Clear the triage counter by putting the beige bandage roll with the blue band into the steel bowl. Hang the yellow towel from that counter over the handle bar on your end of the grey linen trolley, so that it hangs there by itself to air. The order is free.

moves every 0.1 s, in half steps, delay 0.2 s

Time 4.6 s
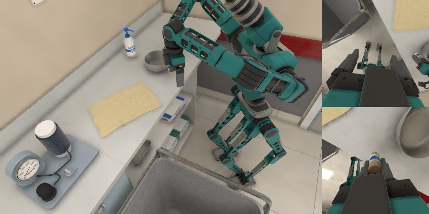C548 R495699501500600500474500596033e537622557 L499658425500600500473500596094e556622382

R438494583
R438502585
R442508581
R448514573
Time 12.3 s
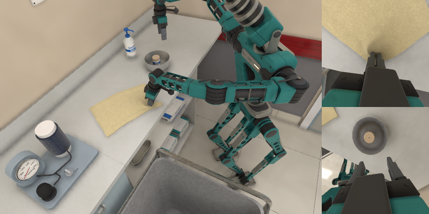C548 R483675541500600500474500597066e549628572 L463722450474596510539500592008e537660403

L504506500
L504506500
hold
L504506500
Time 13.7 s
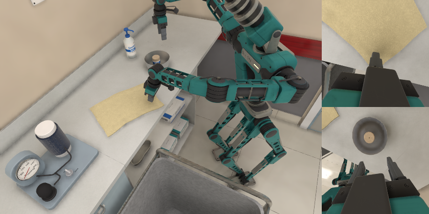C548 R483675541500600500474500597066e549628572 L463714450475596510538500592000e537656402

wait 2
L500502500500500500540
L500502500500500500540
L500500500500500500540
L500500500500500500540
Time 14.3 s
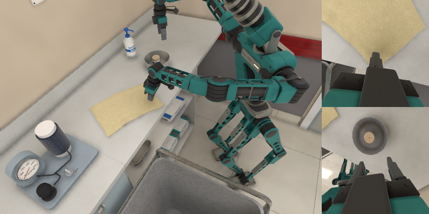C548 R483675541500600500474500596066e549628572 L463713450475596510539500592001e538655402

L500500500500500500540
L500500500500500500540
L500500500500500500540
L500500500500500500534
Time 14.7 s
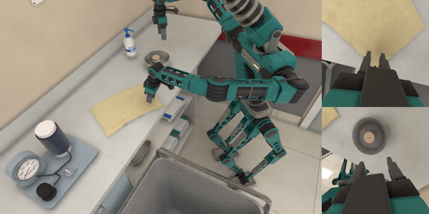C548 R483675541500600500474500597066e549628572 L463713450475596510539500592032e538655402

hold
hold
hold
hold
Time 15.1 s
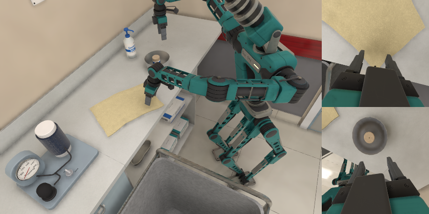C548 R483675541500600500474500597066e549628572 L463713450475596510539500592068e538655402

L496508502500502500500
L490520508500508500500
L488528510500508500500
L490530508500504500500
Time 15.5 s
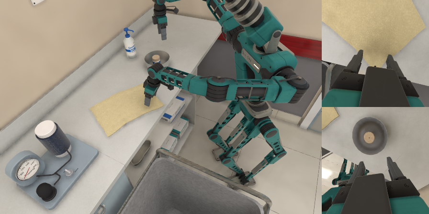C548 R483675541500600500474500597066e549628572 L463715450475596511540500592071e537656403

L494528504500502502500
L498528500
L500520498
hold
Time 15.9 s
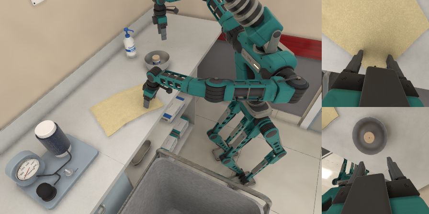C548 R483675541500600500474500597066e549628572 L461721452475596512543500590071e537661407

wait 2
L502506498500500498490
L502506498500500498490
L502506498500500500490
L504506498
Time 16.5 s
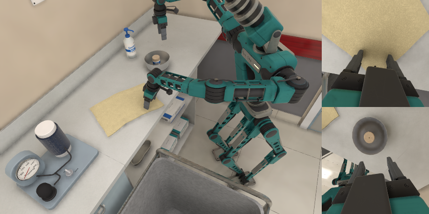C548 R483675541500600500474500597066e549628572 L461722452475596512543500590071e537662406

L504506498502500498490
L504506500500500498490
L504506500500500498490
L504506500500500498490
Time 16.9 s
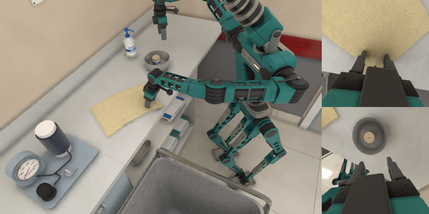C548 R483675541500600500474500597066e549628572 L462722451475596512543500590051e537661405

L504506500500500500490
L504508500500500500490
L504508500500500498490
L504508498500500498490
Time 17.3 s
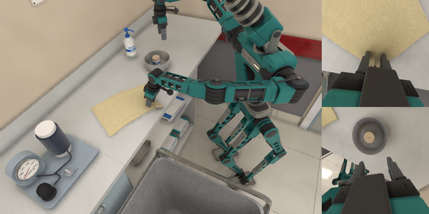C548 R483675541500600500474500597066e549628572 L462722451474596512543501590031e537661404

L504508498500500498490
L504508498500500498490
L504508500500500498493
L504506500500500498494
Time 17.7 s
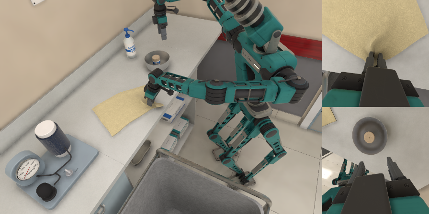C548 R483675541500600500474500597066e549628572 L462722451475596512543500590012e537661404

L504506498
L504506498
hold
L504506500500500500490
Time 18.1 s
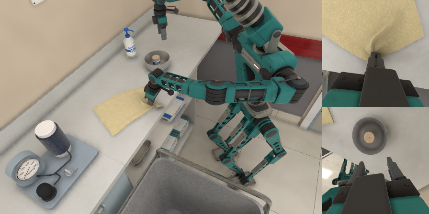C548 R483675541500600500474500597066e549628572 L463722451475596512543500590006e537661403

hold
hold
hold
L502488500
L502472500
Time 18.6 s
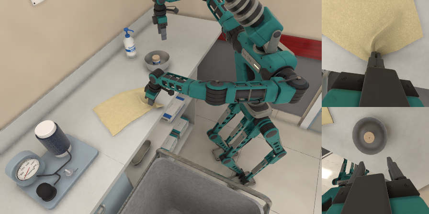C548 R483675541500600500474500597066e549628572 L463722451474596512543501590004e537660402

L502454498
L504442498500496500500
L508426496502494500500
L510414494502492502500
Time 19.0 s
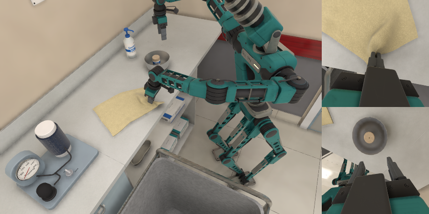C548 R483675541500600500474500597066e549628572 L463715450475596512543500590004e538655402

L514404490502488504500
L516398490502488504500
L518394490502488504500e520438490
L520396488502486504500e522438492
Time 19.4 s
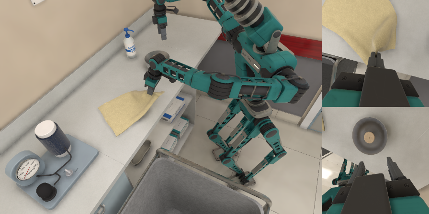C548 R483675541500600500474500597066e549628572 L466698449472595511538500593004e540647398

L522396486500486504500
L524396485500486504500
L526398483502484504500
L530400481502484504500
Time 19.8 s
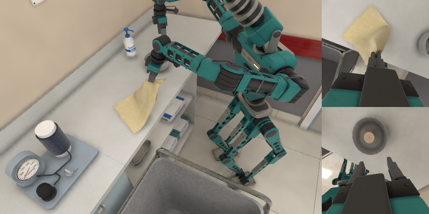C548 R483675541500600500474500597066e549628572 L470675446468594509529500596004e545634396

L532400479500486506500
L533402477500486506500
L534408479500486504500
L530416481500486504500
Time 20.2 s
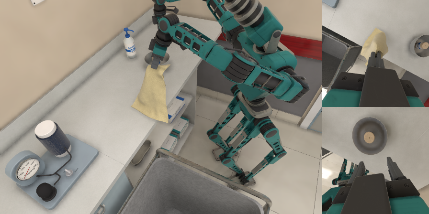C548 R483675541500600500474500596066e549628572 L476652442463593506518500598004e551623394

L522436486500490504500
L516458490500492502500
L506480494
hold
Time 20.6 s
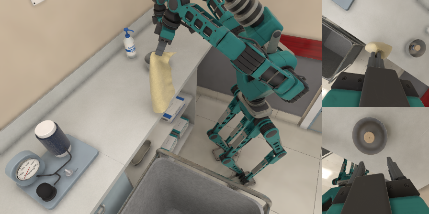C548 R483675541500600500474500597066e549628572 L483634438460592503509500600004e557615395

hold
hold
hold
hold
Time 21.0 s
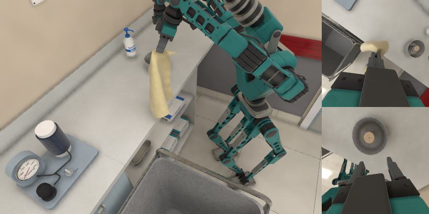C548 R483675541500600500474500597066e549628572 L484631438460591503507500600004e558614396

hold
hold
hold
hold
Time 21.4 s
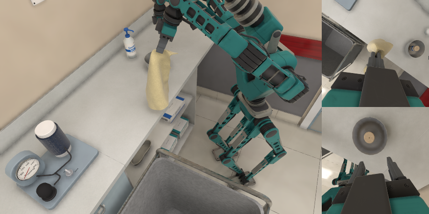C548 R483675541500600500474500597066e549628572 L484631438460591503507500600004e558614396

hold
hold
hold
hold
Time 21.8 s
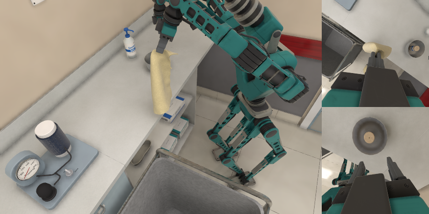C548 R483675541500600500474500597066e549628572 L484631438460591503507500600004e558614396

hold
hold
hold
hold
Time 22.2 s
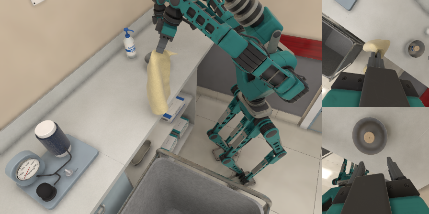C548 R483675541500600500474500597066e549628572 L484631438460591503507500600004e558614396

hold
hold
hold
hold
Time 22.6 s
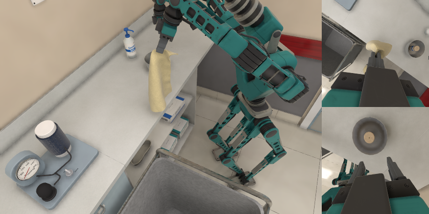C548 R483675541500600500474500597066e549628572 L484631438460591503507500600004e558614396

hold
hold
hold
hold
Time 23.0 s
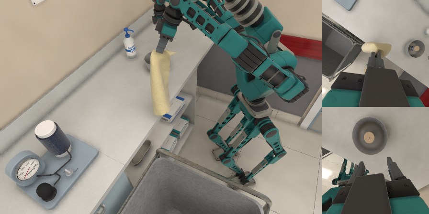C548 R483675541500600500474500597066e549628572 L484631438460591503507500600004e558614396

hold
hold
hold
hold
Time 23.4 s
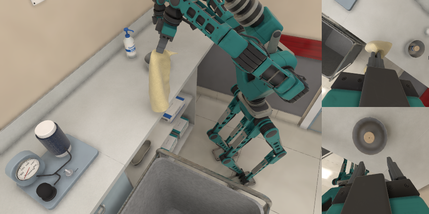C548 R483675541500600500474500597066e549628572 L484631438460591503507500600004e558614396

hold
hold
hold
hold
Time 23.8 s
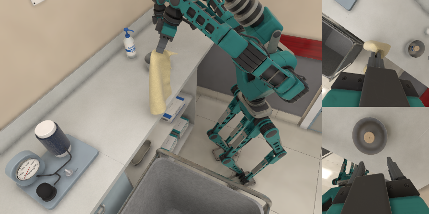C548 R483675541500600500474500597066e549628572 L484631438460591503507500600004e558614396

hold
hold
hold
hold
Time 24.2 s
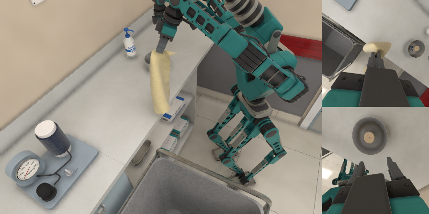C548 R483675541500600500474500597066e549628572 L484631438460591503507500600004e558614396

hold
hold
hold
hold
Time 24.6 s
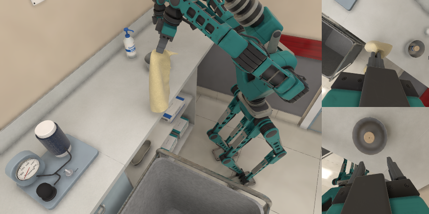C548 R483675541500600500474500597066e549628572 L484631438460591503507500600004e558614396

hold
hold
hold
hold
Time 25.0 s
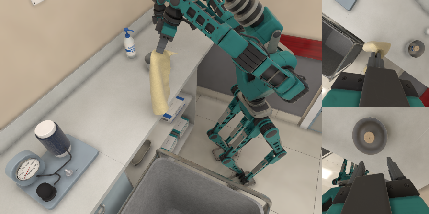C548 R483675541500600500474500597066e549628572 L484631438460591503507500600004e558614396

hold
hold
hold
hold
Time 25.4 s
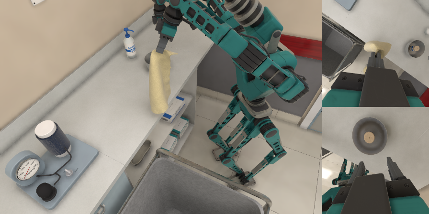C548 R483675541500600500474500597066e549628572 L484631438460591503507500600004e558614396

hold
hold
hold
hold
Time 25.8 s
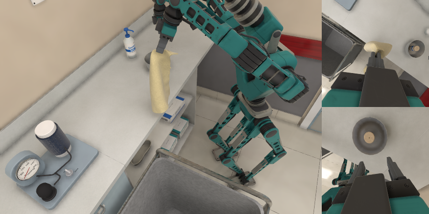C548 R483675541500600500474500597066e549628572 L484631438460591503507500600004e558614396

hold
hold
L510510492500498500500
L522524482500496500500e515496456
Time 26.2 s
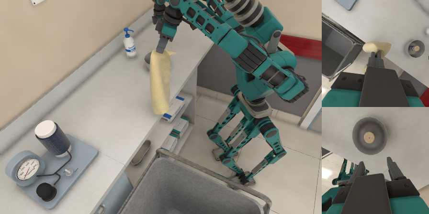C548 R483675541500600500474500597066e549628572 L484631438460591503507500600004e558614396

L535540465502492498500e523498433
L547554455502490496500e526506419
L553564449500490494500e530512415
L557570445500490494500e532516417
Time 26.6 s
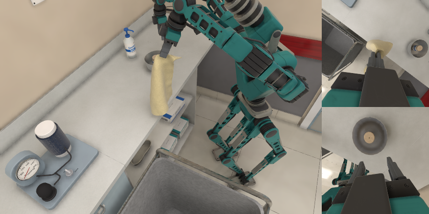C548 R483675541500600500474500596066e549628572 L488636433460592502504500600004e561614387

L561572443500488494500e536520421
L561572443500488494500e538524427
L559570445500490494500e541526433
L559570445502488494500e541528439
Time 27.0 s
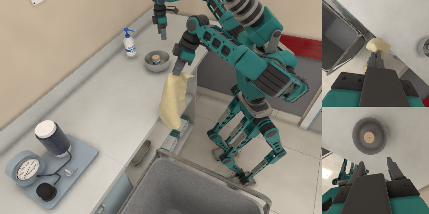C548 R483675541500600500474500596066e549628572 L501652421463593499496500600004e568618368

L559570445502488494500e543532441
L559570445500490494500e545534445
L559570443500488494500e549536447
L559570443500488494500
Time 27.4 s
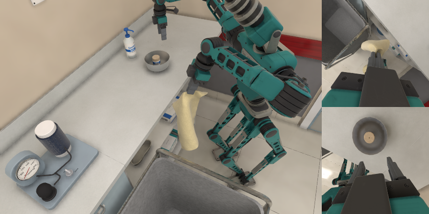C548 R483675541500600500474500597066e549628572 L514667409466594497487499599004e578624353

L557568443500488494500
L553568439500486494500
L540568429500482494500
L524564419502476492500
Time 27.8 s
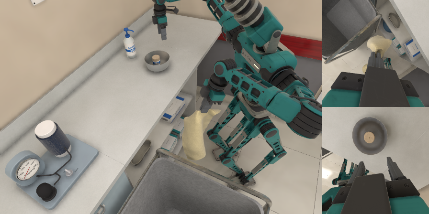C548 R483675541500600500474500596066e549628572 L527683396470595494479499598004e589634342

L504556412502472492500e541540477
L488548408502468492500e530530485
L476542407504468492500e514526492
L468538407504472492500e504520494
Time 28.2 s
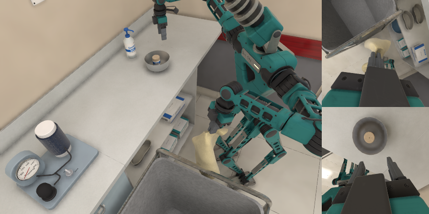C548 R483675541500600500474500596066e549628572 L532697379477597491463499593004e600645334

L466532413504478492500e492512498
L462530419504486492500e484508500
L458530423504494492500e472504505
L458532425506498492500
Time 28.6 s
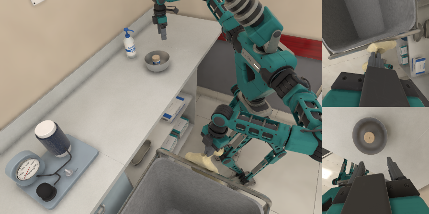C548 R483675541500600500474500596066e549628572 L526706358485599491444499583004e601650333

L460538431506500490500
L463550439508500490500
L469560451506500490500
L477568461504500492500
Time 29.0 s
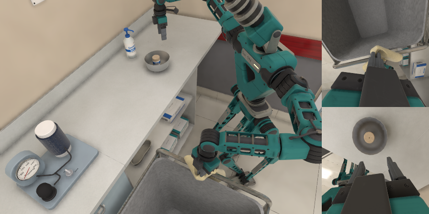C548 R483675541500600500474500597066e549628572 L518714342494600496442500582004e594651334

L488572480504500496500
L498572496
L504564508
L508558516
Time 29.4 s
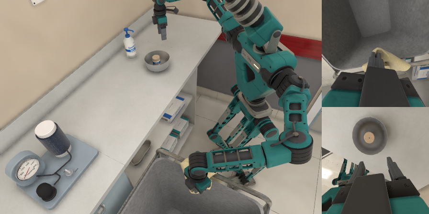C548 R483675541500600500474500596066e549628572 L513729333500600500442500582004e584657336

L513552524e496510500
L515548528
L515538526
L512530520
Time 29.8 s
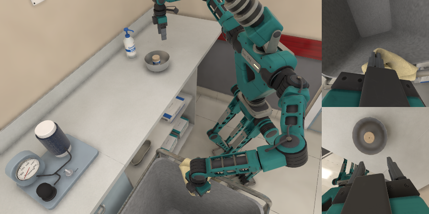C548 R483675541500600500474500597066e549628572 L515743336500600500442500582004e583661336

L506516512
hold
hold
hold
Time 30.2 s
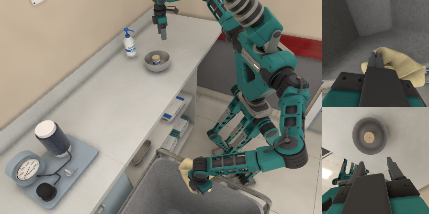C548 R483675541500600500474500597066e549628572 L517749341500600500442500582004e584663336

hold
L500500500
hold
hold
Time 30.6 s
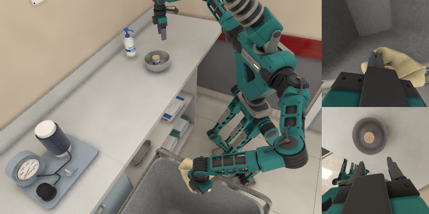C548 R483675541500600500474500597066e549628572 L517749341500600500442500582004e584663336

hold
hold
hold
hold
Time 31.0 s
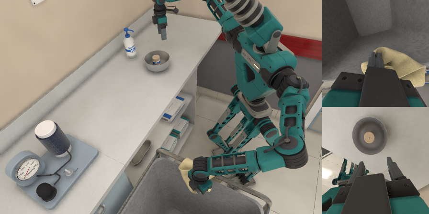C548 R483675541500600500474500597066e549628572 L517749341500600500442500582004e584663336

hold
hold
hold
hold
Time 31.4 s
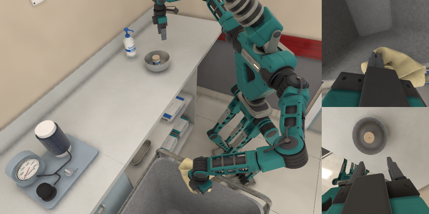C548 R483675541500600500474500597066e549628572 L517749341500600500442500582004e584663336

hold
hold
hold
hold
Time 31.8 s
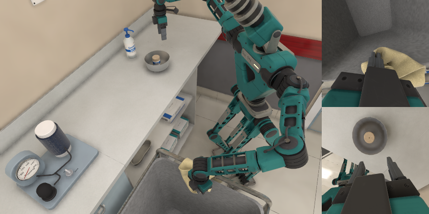C548 R483675541500600500474500597066e549628572 L517749341500600500442500582004e584663336

hold
hold
hold
hold
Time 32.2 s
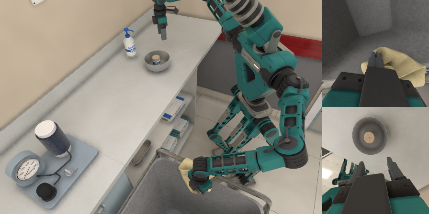C548 R483675541500600500474500597066e549628572 L517749341500600500442500582004e584663336

hold
hold
hold
L500500500500500500540
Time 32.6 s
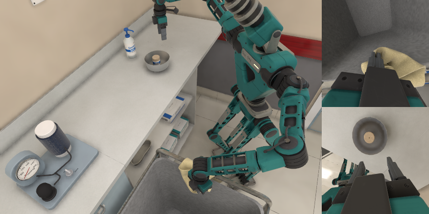C548 R483675541500600500474500597066e549628572 L517749341500600500442500582004e584663336

L500500500500500500540
L500500500500498500540
L500500500500498500534
hold
